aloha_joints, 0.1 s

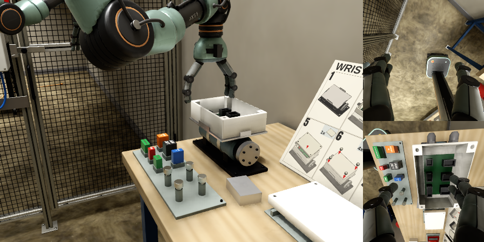R joints 7 22 101 23 -107 33, 451 -348 173, 0 0 -100, 87 -48 0, 106, tips 0 -63 146, 12 61 147, -12 61 147. L joints 28 9 87 9 -115 90, 547 297 242, 0 0 -100, 0 -100 0, 126, tips 0 75 145, 12 -74 147, -12 -74 147. Torso joints 932. Base. Camera -212 -764 384, 74 57 -34, 61 -80 -1
[0.492, 0.164, 1.523, 0.161, -2.013, 1.562, 1.00, 0.000, 0.075, 0.145, 0.012, -0.074, 0.147, -0.012, -0.074, 0.147, 0.127, 0.388, 1.754, 0.403, -1.861, 0.578, 0.84, 0.000, -0.063, 0.146, 0.012, 0.061, 0.147, -0.012, 0.061, 0.147, 0.932, 0.000, 0.000, 0.000]

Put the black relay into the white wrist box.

[0.492, 0.165, 1.523, 0.161, -2.012, 1.562, 1.00, 0.000, 0.075, 0.145, 0.012, -0.074, 0.147, -0.012, -0.074, 0.147, 0.047, 0.354, 1.860, 0.374, -1.883, 0.610, 0.72, 0.000, -0.057, 0.146, 0.012, 0.049, 0.147, -0.012, 0.050, 0.147, 0.932, 0.000, 0.000, 0.000]
